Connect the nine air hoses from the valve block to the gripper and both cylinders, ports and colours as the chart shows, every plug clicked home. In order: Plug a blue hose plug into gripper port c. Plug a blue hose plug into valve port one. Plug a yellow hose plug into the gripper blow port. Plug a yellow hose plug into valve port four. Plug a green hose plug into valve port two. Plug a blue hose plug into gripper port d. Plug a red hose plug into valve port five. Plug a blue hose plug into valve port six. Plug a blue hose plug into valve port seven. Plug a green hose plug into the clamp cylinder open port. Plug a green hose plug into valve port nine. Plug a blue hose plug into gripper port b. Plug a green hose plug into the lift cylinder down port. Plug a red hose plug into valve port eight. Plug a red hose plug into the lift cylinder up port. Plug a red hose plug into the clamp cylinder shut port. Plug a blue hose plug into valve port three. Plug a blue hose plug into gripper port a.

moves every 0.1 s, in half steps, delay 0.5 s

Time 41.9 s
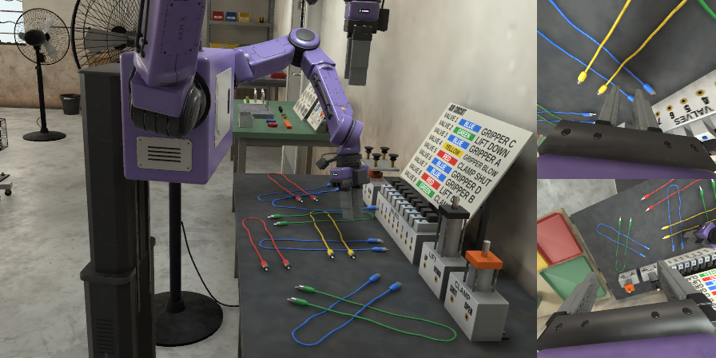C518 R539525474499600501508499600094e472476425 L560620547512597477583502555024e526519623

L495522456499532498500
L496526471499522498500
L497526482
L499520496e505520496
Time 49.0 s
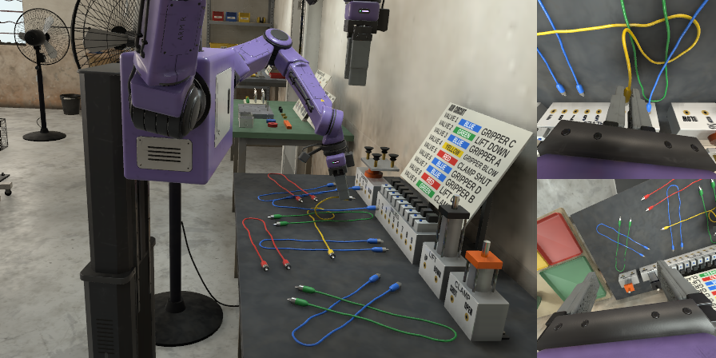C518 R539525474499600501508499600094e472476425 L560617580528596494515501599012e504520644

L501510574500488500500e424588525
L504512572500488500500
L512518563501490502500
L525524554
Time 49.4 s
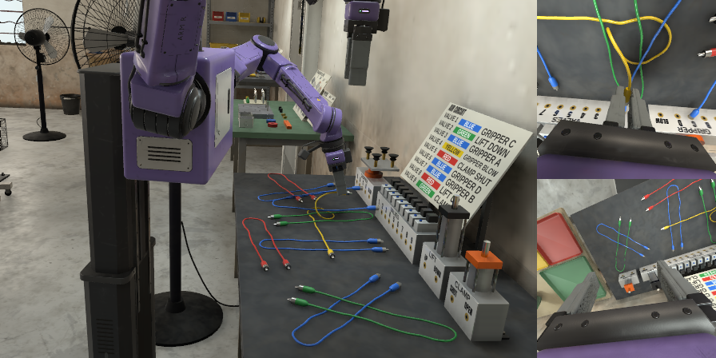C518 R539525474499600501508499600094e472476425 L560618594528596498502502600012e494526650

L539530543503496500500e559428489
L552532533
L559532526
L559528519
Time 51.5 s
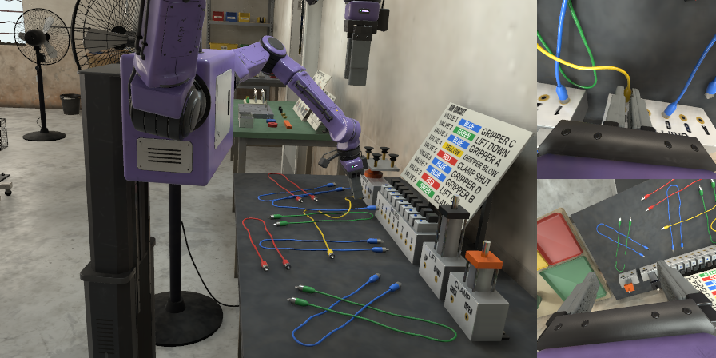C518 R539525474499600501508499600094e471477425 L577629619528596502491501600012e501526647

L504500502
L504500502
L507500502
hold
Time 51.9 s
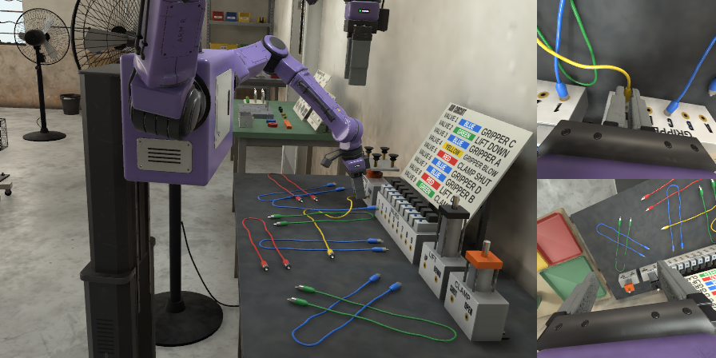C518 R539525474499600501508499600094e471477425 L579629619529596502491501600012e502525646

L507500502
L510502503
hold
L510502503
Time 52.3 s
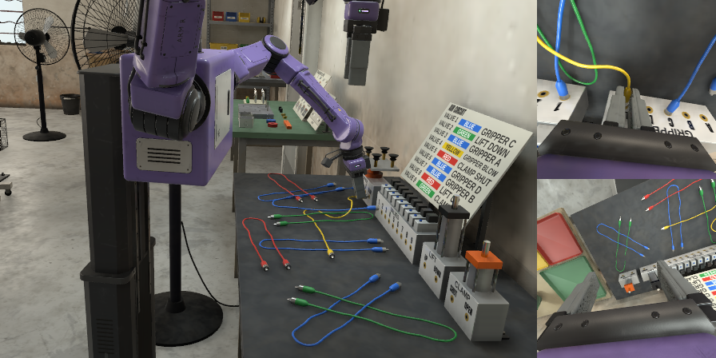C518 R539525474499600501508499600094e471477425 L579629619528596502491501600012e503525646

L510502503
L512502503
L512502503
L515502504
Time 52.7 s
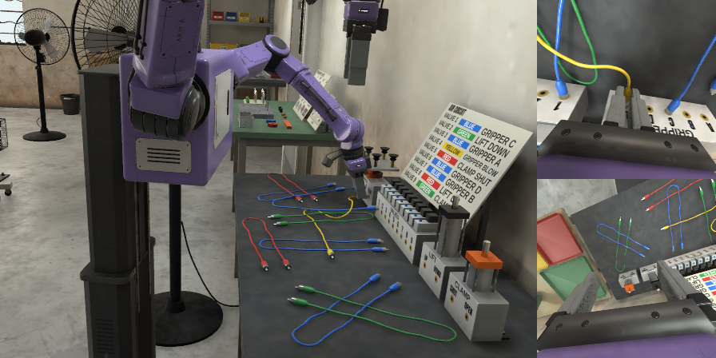C518 R539525474499600501508499600094e471477425 L580629619528596501491501600012e503525645

hold
L516502505
L515502504
L514502505
hold
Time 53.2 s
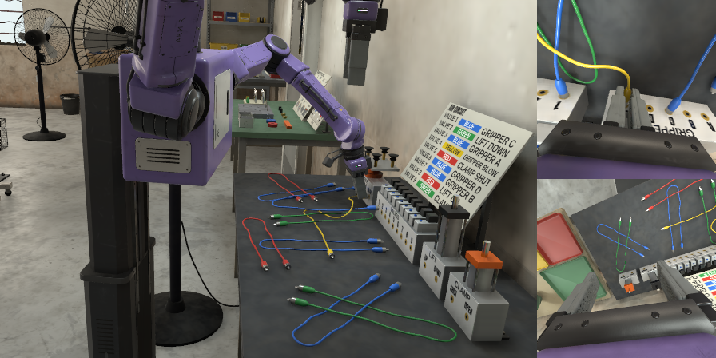C518 R539525474499600501508499600094e472477425 L580629619528596502491501600012e504525645

L512502503
hold
hold
L510502503
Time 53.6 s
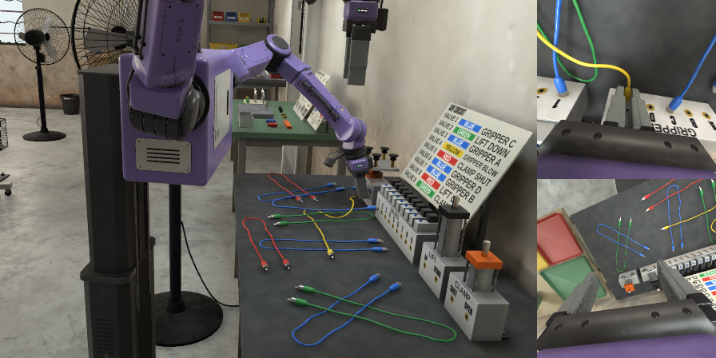C518 R539525474499600501508499600094e472477425 L581629619528596501491501600012e505525644

L507502502
L504502502
L501502502
L498502501
L496502501
hold
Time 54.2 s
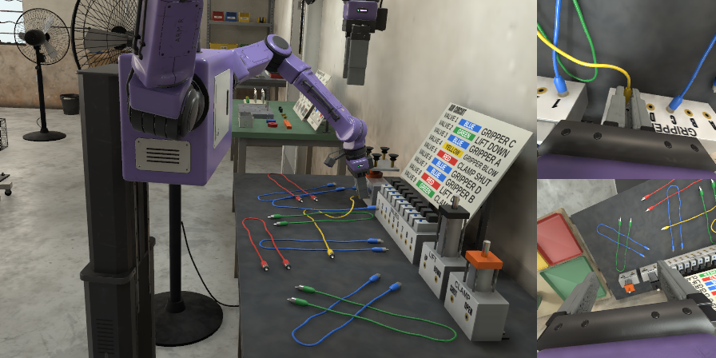C518 R539525474499600501508499600094e472477425 L581629619527596502491501600012e505525644

hold
L496500501
hold
hold
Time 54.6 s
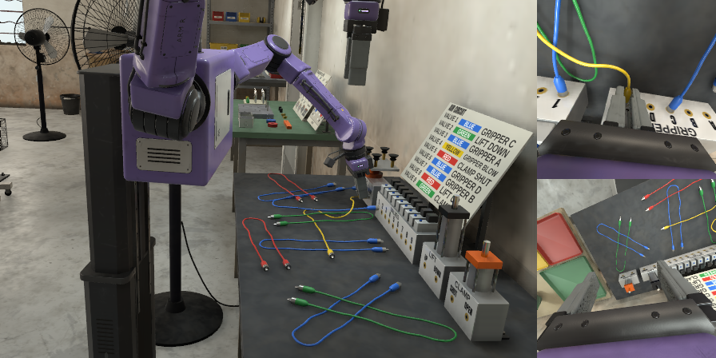C518 R539525474499600501508499600094e471477425 L581629619528596502491501600012e505525644

L497500502500500500515
L498500501500500500513
hold
L502498499
L499488498
L492474496e478502514
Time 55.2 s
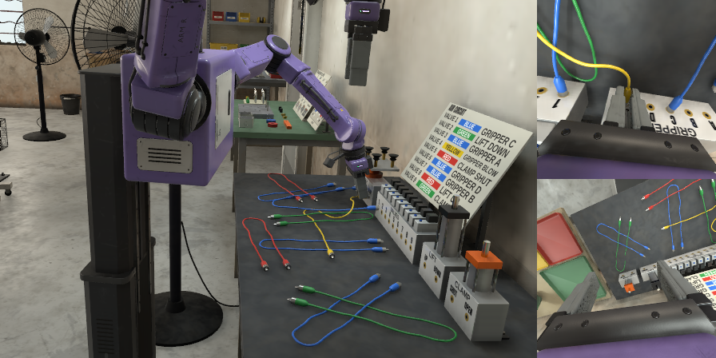C518 R539525474499600501508499600094e471477425 L581629619529596502491501600012e504525645

L479460486500504500500
L464454472498512501500
L453454453498520501500
L443460440500526503500
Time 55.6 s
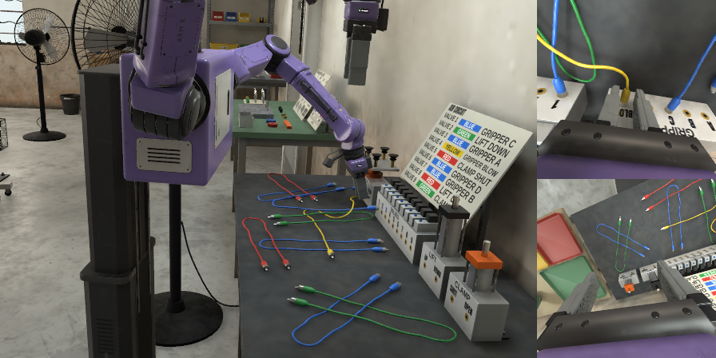C518 R539525475499600501508499600094e472477425 L580629619529596502491501600025e504525645

L439466431501528502500
L436468428501530502500
L436468428498530501500e453536517
L436468428500532503500
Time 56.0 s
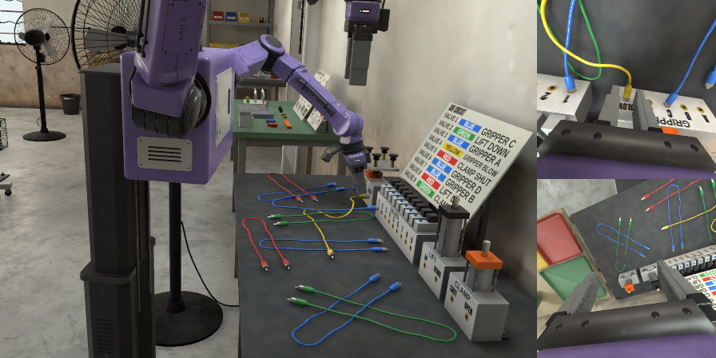C518 R539525475499600501508499600094e472476425 L578623617529596501494501600025e498525648

L437470429500530503500e464546515
L441472434500528503500
L451478447498522501500
L464484462500516500500
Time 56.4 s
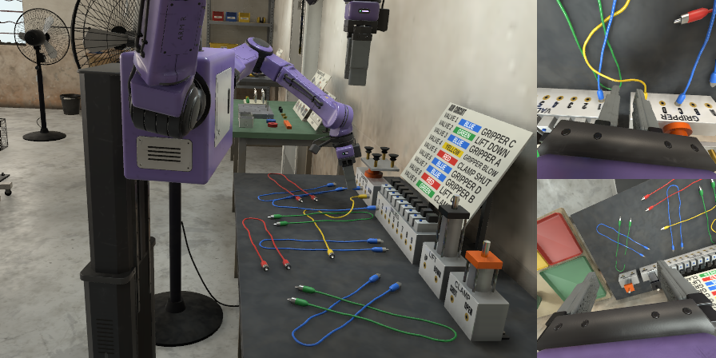C518 R539525474499600501508499600094e472476425 L568617606528596496509501600025e490528652

L479490478500510500500
hold
L498498497
hold
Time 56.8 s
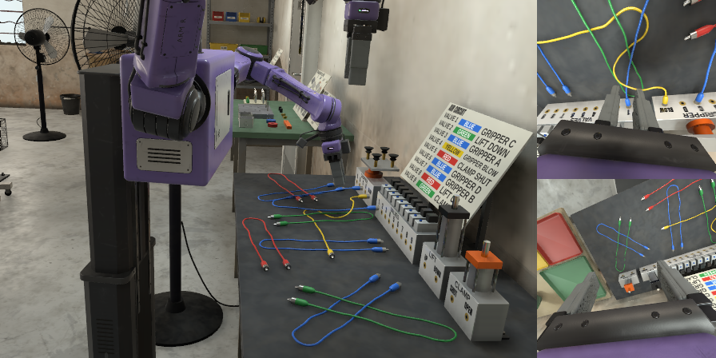C518 R539525475499600501508499600094e471477425 L557611594526596491527501596025e483535654

hold
L499502488500506500500
L498506477500512500500e533448490
L496512458501522502500
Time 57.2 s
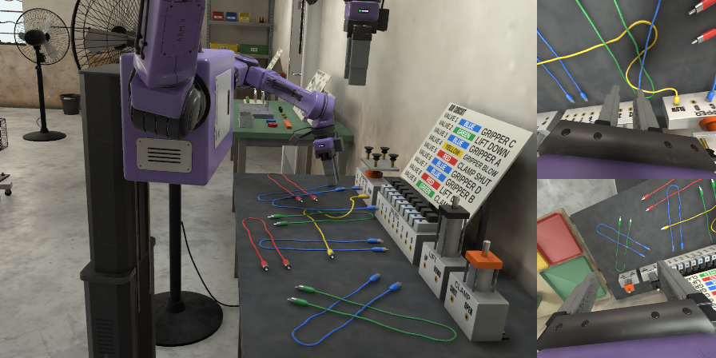C518 R539525474499600501508499600094e472476425 L552609590526596489534501594025e481540655

L495516444500528500500
L495518429500536500500
L491520422498538501500
L490520420498540501500e578462454
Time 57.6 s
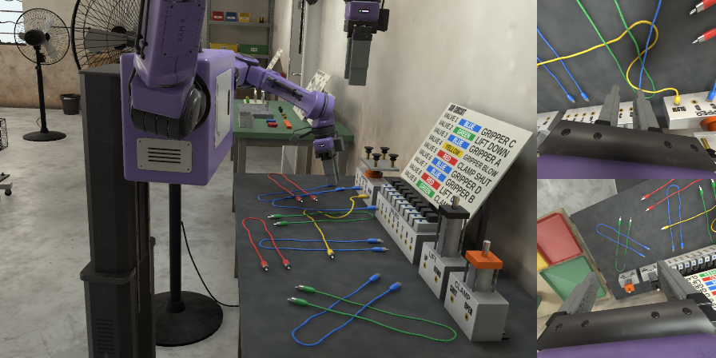C518 R539525475499600501508499600094e472477425 L552609589525596489535502594025e481538655

L490520420497542500500
L490518420497542500500
L492520419497542500500
L490520420498542501500
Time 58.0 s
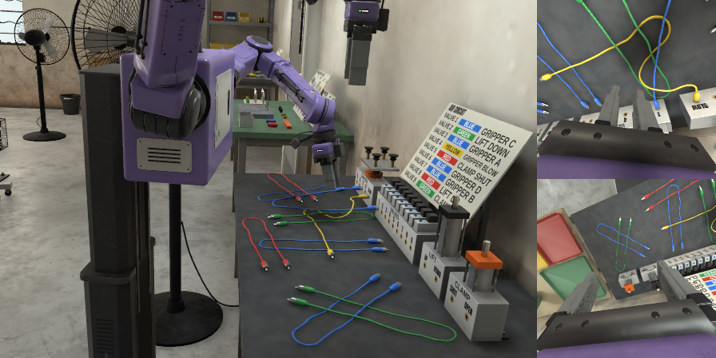C518 R539525474499600501508499600094e471477425 L551612581523596486548501588025e493524650

L490522420500542500500e567500443
L491520422499540498500
L491520422499540498500
L493520423497540500500
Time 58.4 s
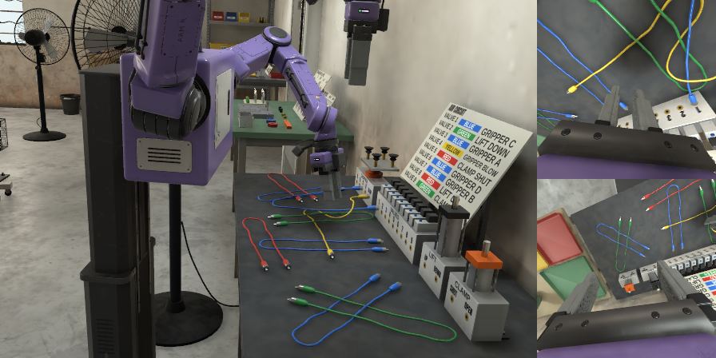C518 R539525475499600501508499600094e471477425 L549615567519596481568501573025e506518641

L491520422499542498500
L491520422499542498500e548518437
L491522422500540500500
L492524429498536501500
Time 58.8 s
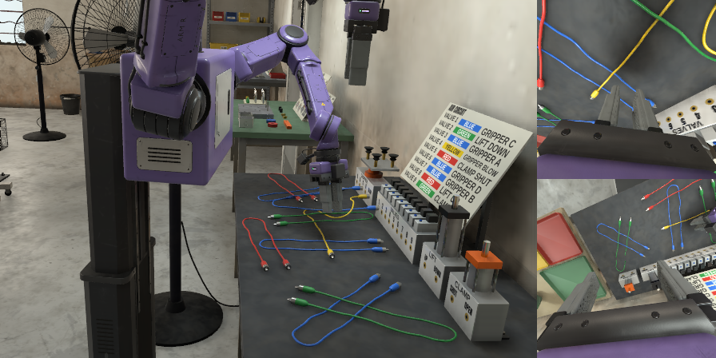C518 R539525474499600501508499600094e472476425 L547619554513596477584502555025e518517631

L493526438498532501500
L495528459499522498500
L497528480499512498500
L498520494
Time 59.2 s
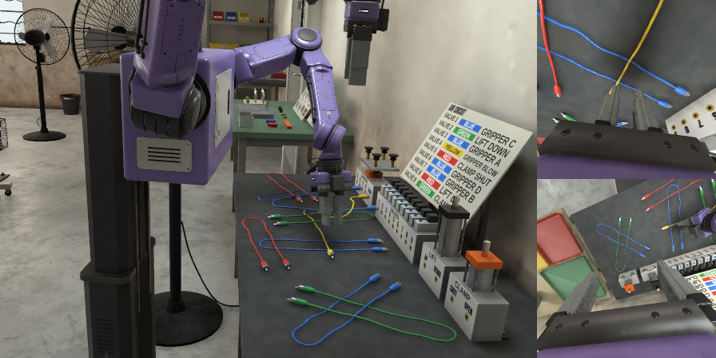C518 R539525475499600501508499600094e472476425 L545623540508596474594501533025e527518620

hold
hold
hold
hold
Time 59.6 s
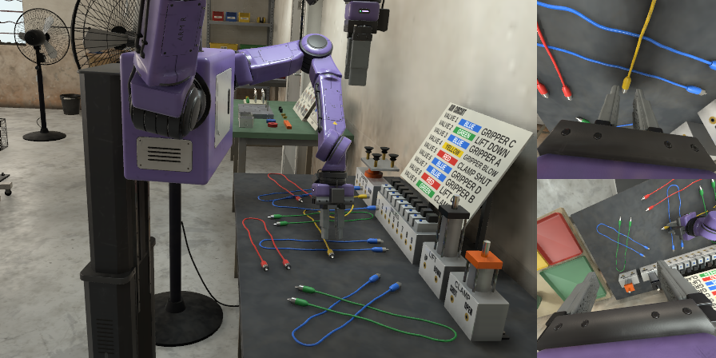C518 R539525474499600501508499600094e472476425 L544627529502596473599502514025e533522610

L500502500
L501506502500502500500
L501508502
L501510502500504500500e501514504
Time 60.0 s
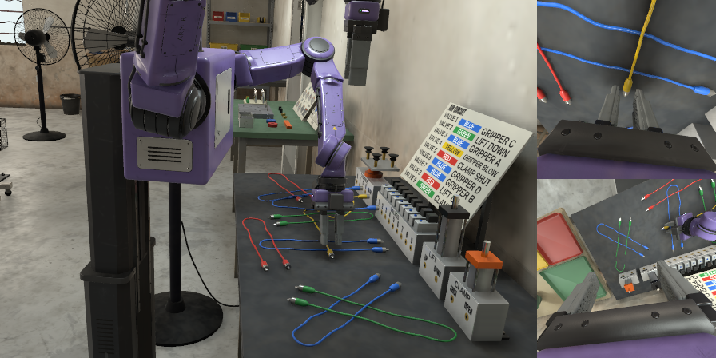C518 R539525475499600501508499600094e472476425 L544630529502596472599502512025e534524608

L501510502
L500512500
L500510500
L498512501
L498512501
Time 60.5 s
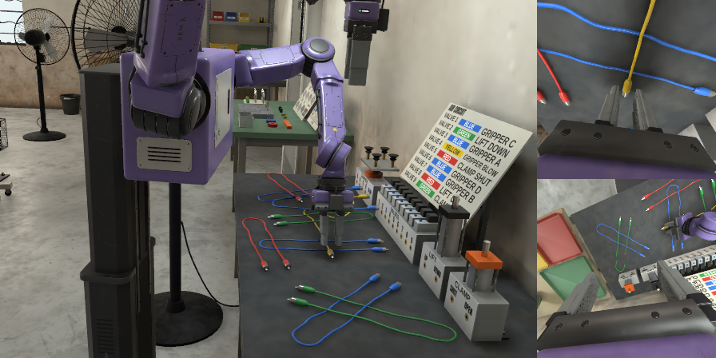C518 R539525474499600501508499600094e472476425 L544630529502596472599502512025e534524608

L500512500
L500510500
L500508500
L500506500
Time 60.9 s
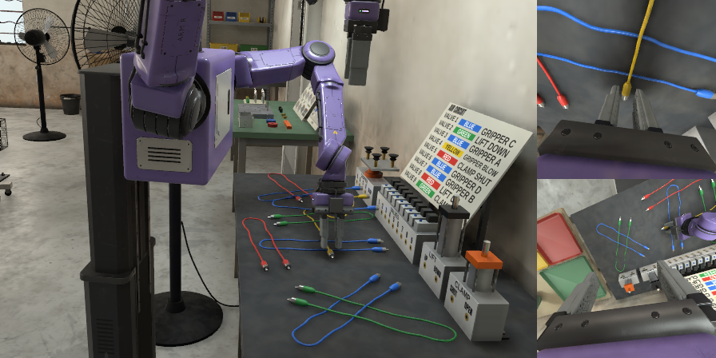C518 R539525475499600501508499600094e472476425 L544632529501596472599502510025e535526608

L500506500
hold
hold
hold
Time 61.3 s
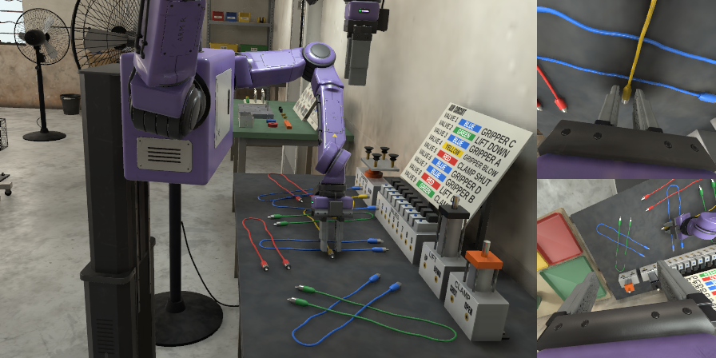C518 R539525474499600501508499600094e472476425 L544634529501596472599502510025e535527608

L500502500500500500476
hold
hold
hold
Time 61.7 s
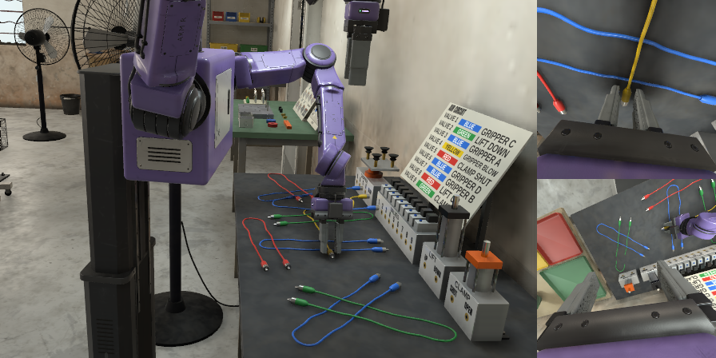C518 R539525474499600501508499600094e472476425 L544635529501596472599502510025e535528607

L500502500
hold
hold
L500492500
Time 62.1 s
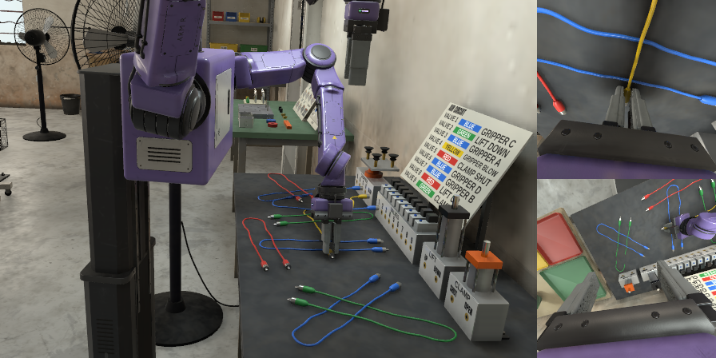C518 R539525474499600501508499600094e472476425 L544636529501596472599502510012e535528607

L500480500
L502466503500496500500
L503458508500490500500
L508462517500480500500
L511470524500474500500e485480526
L514480532500466500500
L514486535500464500500
L515490536500462500500
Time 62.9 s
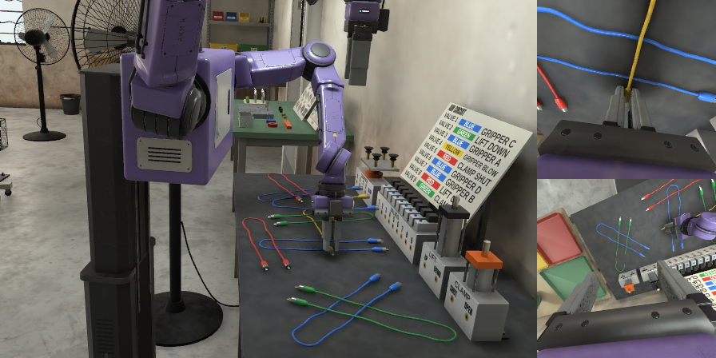C518 R539525474499600501508499600094e472476425 L544634529501596472599502510012e535526608

L515490536500462500500
L516490535500460500500
L516488535500460500500e484492525
L515490536500460500500
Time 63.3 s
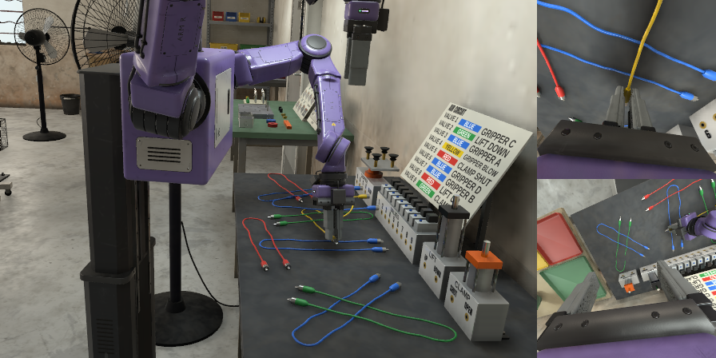C518 R539525474499600501508499600094e472476425 L546627532505596473597502524012e532522612

L518490537500460500500
L518492537500460500500
L518494537500462500500
L519496536502462499500
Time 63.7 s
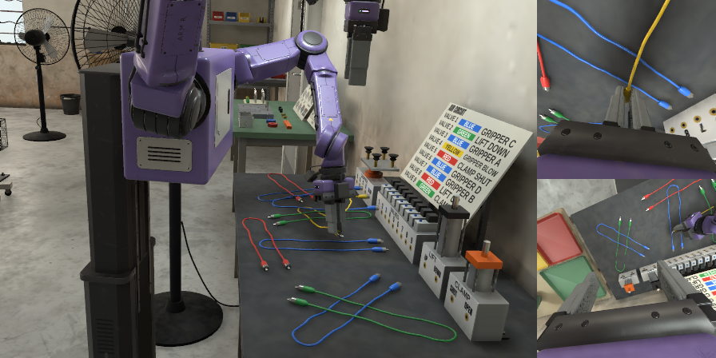C518 R539525474499600501508499600094e472476425 L549625538511596474589502546012e530520616

L520498533502462499500e491502514
L521500534500460500500
L521502534500460500500
L522502536500460500500
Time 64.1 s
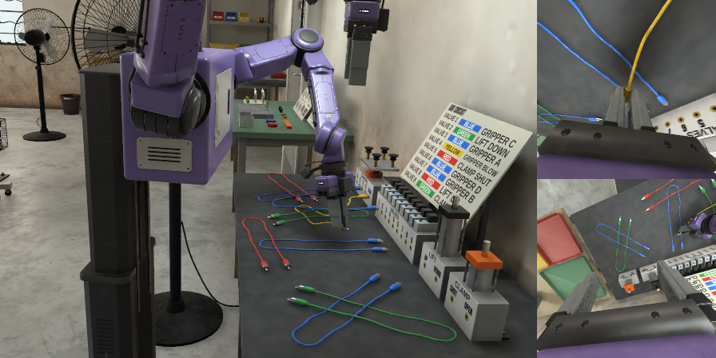C518 R539525475499600501508499600094e472476425 L552624545517596477575502566012e527518621

L522502536500462500500
L521502534500462500500
L521502534500462500500
L521502534503460500500
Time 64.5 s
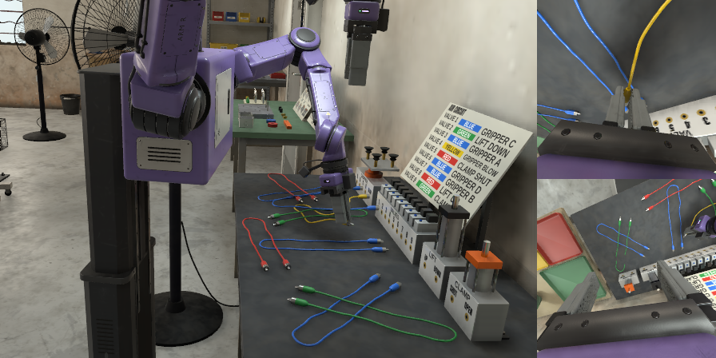C518 R539525474499600501508499600094e472476425 L555623550522596482558502581012e525518623

L522504533501460502500
L527506532500462500500e501506502
L533508530500464500500
L542512529500468500500
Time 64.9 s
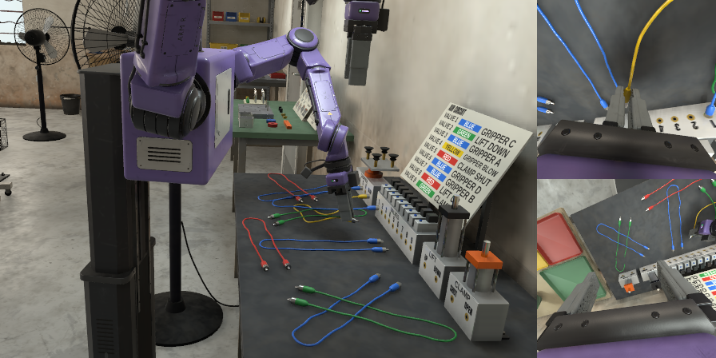C518 R539525475499600501508499600094e472476425 L559624556525596487540502592012e524518625

L552516526502472499500
L560520523502476499500
L560520517500480500500
L551514512e515518486
